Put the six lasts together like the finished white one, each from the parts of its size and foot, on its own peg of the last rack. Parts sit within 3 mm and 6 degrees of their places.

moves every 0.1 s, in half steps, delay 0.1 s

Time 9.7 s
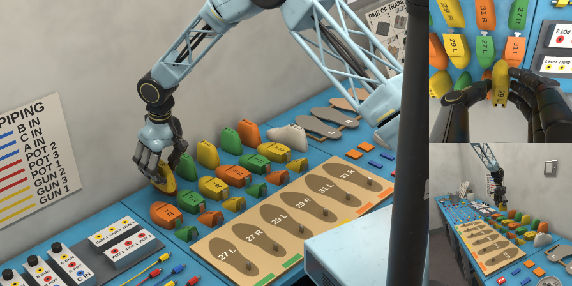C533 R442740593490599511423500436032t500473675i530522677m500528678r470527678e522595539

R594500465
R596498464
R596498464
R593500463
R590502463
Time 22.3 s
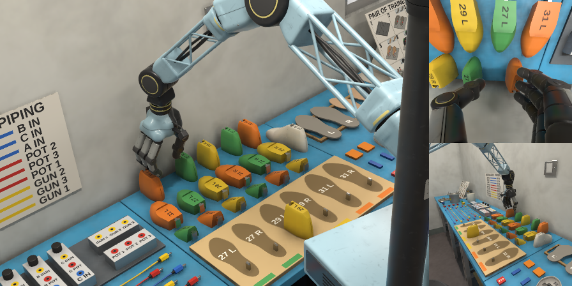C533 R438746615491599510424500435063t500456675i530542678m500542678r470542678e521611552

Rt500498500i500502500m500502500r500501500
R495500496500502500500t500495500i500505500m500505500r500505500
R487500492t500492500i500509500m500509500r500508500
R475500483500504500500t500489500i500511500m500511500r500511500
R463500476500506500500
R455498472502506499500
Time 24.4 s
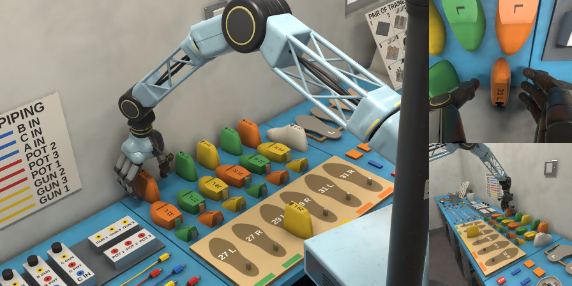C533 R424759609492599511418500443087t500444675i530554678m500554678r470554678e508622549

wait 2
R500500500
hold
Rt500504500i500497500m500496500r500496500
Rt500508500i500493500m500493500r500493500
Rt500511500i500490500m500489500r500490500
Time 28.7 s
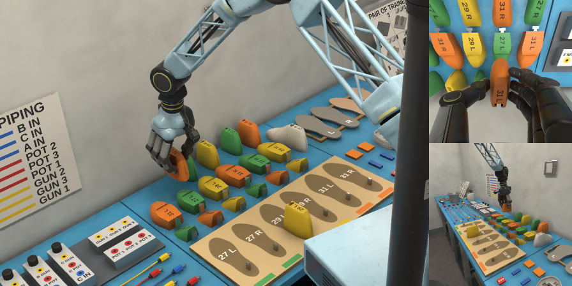C533 R451739604491599512420500441035t500469675i530524678m500528678r470527678e526596544

R606498486499498498500
R604500485499496498500
R606500486
R606500486
R603498483499498498500
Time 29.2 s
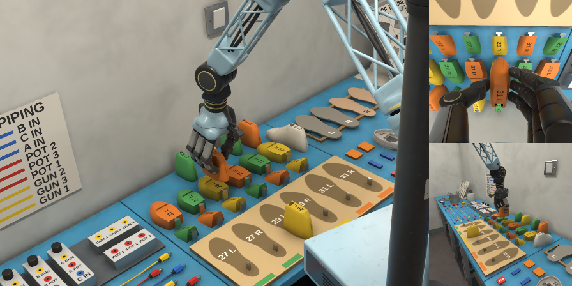C533 R479739600491599511421500439035t500469675i530524678m500528678r470527678e542585543

R601498482
R602498484500498500500
R603498486500498500500
R606496486497498499500
R607498485497498499500
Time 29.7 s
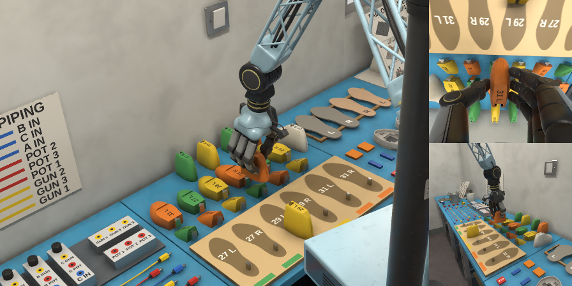C533 R507739596491599511422500437035t500469675i530524678m500528678r470527678e558577540

R607500485499498498500
R605500482499498498500
R603498483
R604498485500498500500
R603500483500496500500
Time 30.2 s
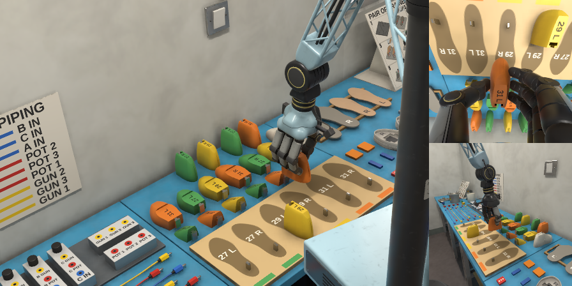C533 R535739591491599511423500436035t500470675i530524678m500528678r470527678e576571537

R602500484
R601502487499498498500
R587514487
R567528483
R543536482500498500500
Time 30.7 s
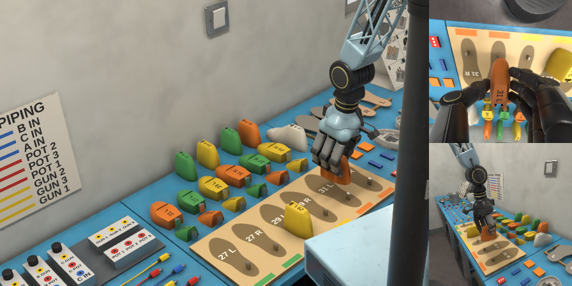C533 R560741587491599510425500434035t500470675i530524678m500528678r470527678e593569535

R526536481
R514528484
R506516491
R503508493
hold
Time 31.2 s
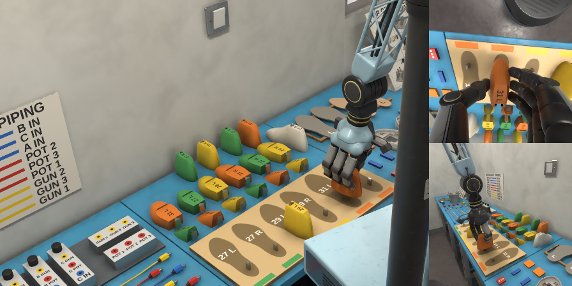C533 R566749584490599510426500433035t500470675i530524678m500528678r470527678e595573539

hold
hold
R500500500
R500502500
R500504500498500501500
hold
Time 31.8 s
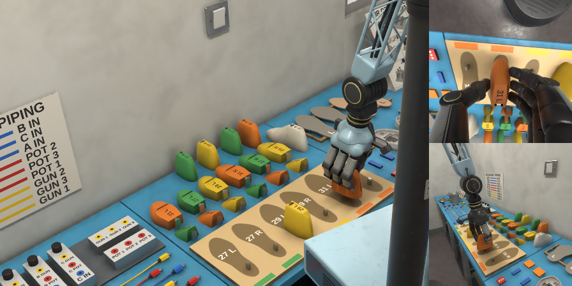C533 R566749583490599510426500433035t500470675i530524678m500528678r470527678e594573539

R500504500
R498506501501500502500
R500508500
R502506499
R499506498
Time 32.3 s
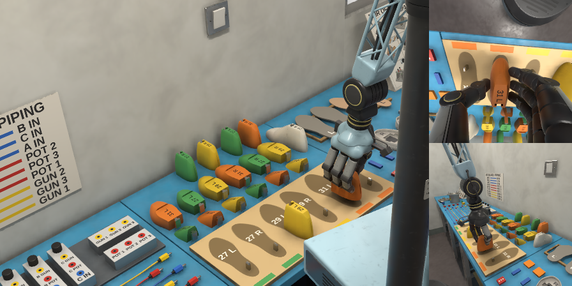C533 R565751584489599510426499433035t500470675i530524678m500528678r470527678e595575541

R500506500
hold
R500500500
hold
hold
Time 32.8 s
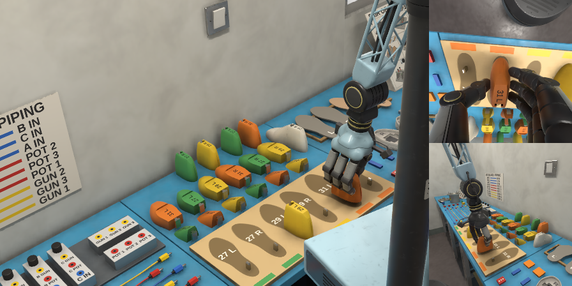C533 R565752583489599510425498433035t500470675i530524678m500528678r470527678e594575542

R500504500
R500510500
R498514501
R500514500
R500512500
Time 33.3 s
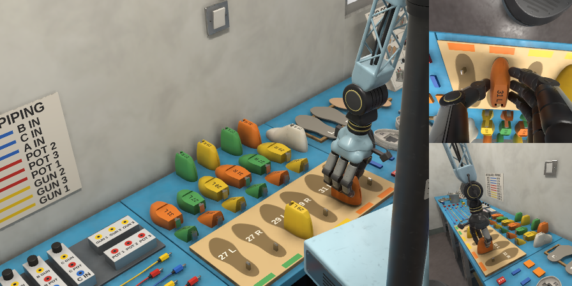C533 R565755583489599510426498433035t500470675i530524678m500528678r470527678e593577544

R500512500
R500508500
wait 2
R500506500t500511497i500495499m500493498r500493498
R500504500t500500501i500499500m500499500r500499500
R500502500t500499500i500501500m500501500r500501500
hold
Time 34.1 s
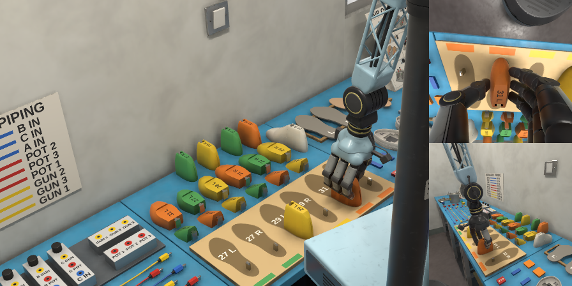C533 R566756583489599510426499433037t500468676i530525678m500529678r470528678e592578545

R498502501t500499500i500501500m500501500r500501500
Rt500499500i500501500m500501500r500501500
Rt500495500i500506500m500505500r500505500
Rt500490500i500514500m500509500r500510500
Rt500486500i500516500m500511500r500511500
Rt500490500m500509500r500510500
R502498499t500495500
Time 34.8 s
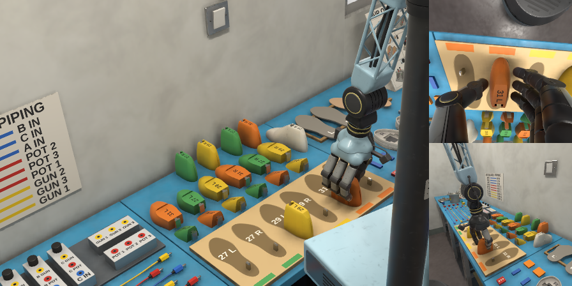C533 R565756584489599510426499433054t500460676i530536678m500537678r470537678e592578545

R502490499
R502480499
R500464500
R498450504
R484438508
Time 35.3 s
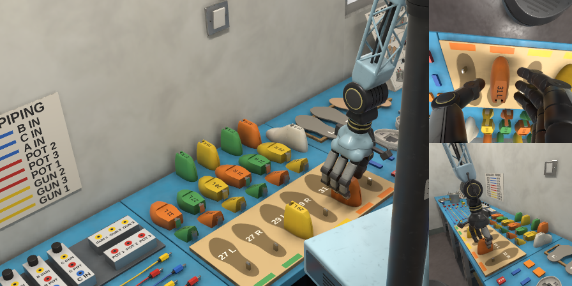C533 R566752584489599510425499433064t500455676i530542678m500542678r470543678e594575542

R464432514
R436452523
R415478531500502500500
R402496537e433512522
R404498539
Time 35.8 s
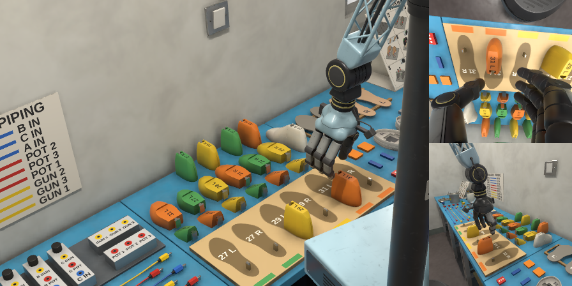C533 R553739588490599510425499434064t500455676i530542678m500542678r470543678e592569535

R405500538
R408502538
R405502538
R402500537502500499500
R402500537502502499500
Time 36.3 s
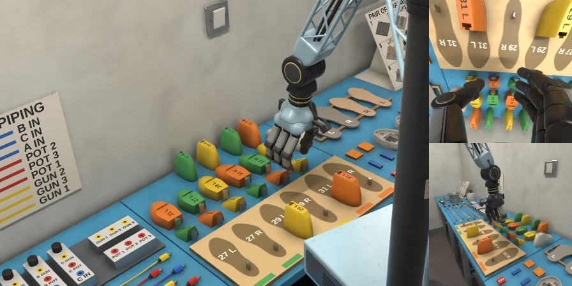C533 R528739599490599510425499434064t500455676i530542678m500542678r470543678e576575542

R402500537
R404500536
R403498534
R403500534
R403500534
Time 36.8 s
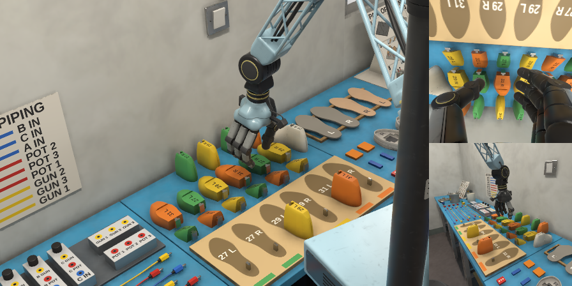C533 R501739609491599510424500435064t500455676i530542678m500542678r470543678e561583548

R405500538
R405500538
R405500538500502500500
R404500536
R407502537
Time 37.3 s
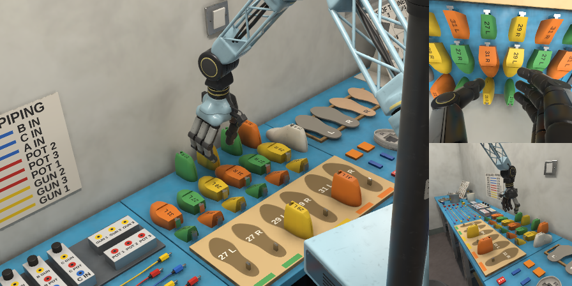C533 R476739619491599510424500435064t500455676i530542678m500542678r470543678e547594554

R411506536503500501500
R432518532
R455530527
R477530520
R487522513
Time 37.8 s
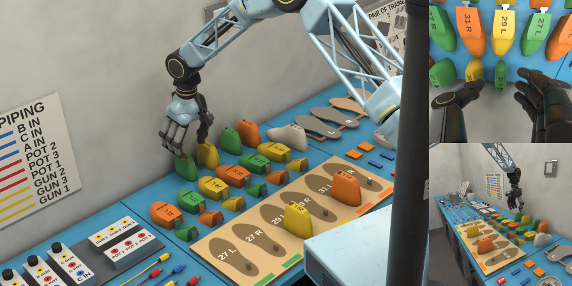C533 R456743628492599510424500435064t500455676i530542678m500542678r470543678e534609558

R494510506
hold
hold
hold
R501504502
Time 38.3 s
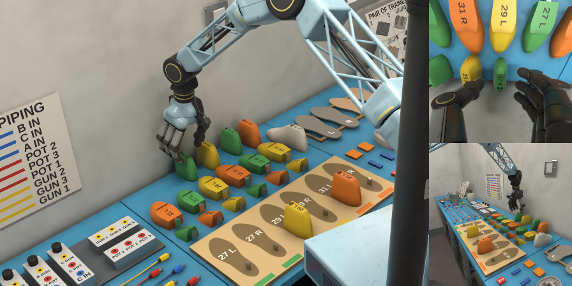C533 R454745629491599511424500435064t500455676i530542678m500542678r470543678e532612559

R499510503
R499520503
R499528503
R499534503
R498538504
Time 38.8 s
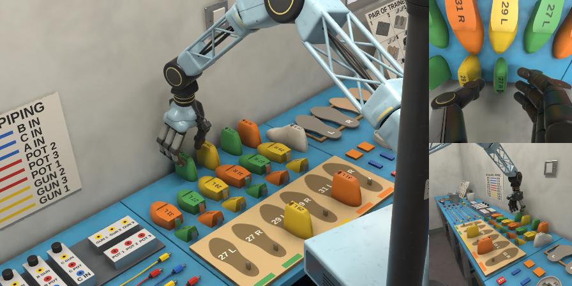C533 R454749630491599511424500435064t500455676i530542678m500542678r470543678e531615560

R497536502
R497532502
R498524501
R498516501
hold
